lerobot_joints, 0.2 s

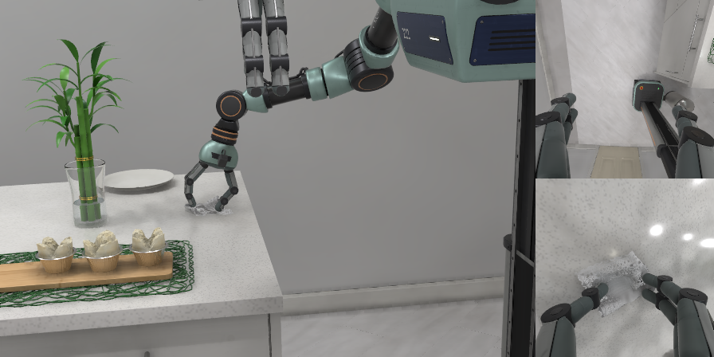R joints -5 51 78 59 -60 -18, 454 -554 937, 31 4 -95, 94 10 31, 46, tips 0 -31 145, 12 32 146, -12 31 146. L joints -6 142 117 -43 63 -72, 411 362 1334, 0 0 -100, 0 -100 0, 126, tips 0 75 145, 12 -74 147, -12 -74 147. Torso joints 896. Camera 485 1097 1415, -10 -96 -25, -99 12 -4
{"right_j1.pos": -4.7, "right_j2.pos": 51.4, "right_j3.pos": 77.8, "right_j4.pos": 59.0, "right_j5.pos": -60.2, "right_j6.pos": -17.9, "right_grip.pos": 36, "right_thumb_x.pos": 0.0, "right_thumb_y.pos": -31.1, "right_thumb_z.pos": 145.0, "right_index_x.pos": 11.5, "right_index_y.pos": 32.2, "right_index_z.pos": 146.4, "right_middle_x.pos": -11.5, "right_middle_y.pos": 31.3, "right_middle_z.pos": 146.3, "left_j1.pos": -6.3, "left_j2.pos": 142.3, "left_j3.pos": 117.3, "left_j4.pos": -43.2, "left_j5.pos": 62.8, "left_j6.pos": -71.6, "left_grip.pos": 100, "left_thumb_x.pos": 0.0, "left_thumb_y.pos": 75.1, "left_thumb_z.pos": 145.4, "left_index_x.pos": 11.5, "left_index_y.pos": -74.1, "left_index_z.pos": 146.5, "left_middle_x.pos": -11.5, "left_middle_y.pos": -74.1, "left_middle_z.pos": 146.5, "t1.pos": 896.2}

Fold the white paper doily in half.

{"right_j1.pos": 2.1, "right_j2.pos": 47.3, "right_j3.pos": 73.7, "right_j4.pos": 52.2, "right_j5.pos": -69.8, "right_j6.pos": -18.8, "right_grip.pos": 40, "right_thumb_x.pos": 0.0, "right_thumb_y.pos": -34.0, "right_thumb_z.pos": 145.9, "right_index_x.pos": 11.5, "right_index_y.pos": 32.9, "right_index_z.pos": 146.2, "right_middle_x.pos": -11.5, "right_middle_y.pos": 32.9, "right_middle_z.pos": 146.7, "left_j1.pos": -6.3, "left_j2.pos": 142.4, "left_j3.pos": 117.4, "left_j4.pos": -43.1, "left_j5.pos": 62.7, "left_j6.pos": -71.6, "left_grip.pos": 100, "left_thumb_x.pos": 0.0, "left_thumb_y.pos": 75.2, "left_thumb_z.pos": 145.4, "left_index_x.pos": 11.5, "left_index_y.pos": -74.1, "left_index_z.pos": 146.5, "left_middle_x.pos": -11.5, "left_middle_y.pos": -74.1, "left_middle_z.pos": 146.5, "t1.pos": 896.0}
